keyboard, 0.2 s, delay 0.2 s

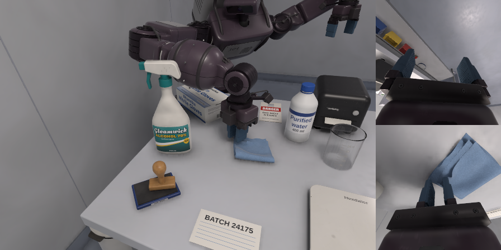R 120 392 533, 0 100 0, 59 0 -80, 21. L 634 228 1002, 0 100 0, 94 0 35, 94. Camera 422, -4 55 84, 100 7 0

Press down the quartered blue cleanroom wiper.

R> a3 f8 w3
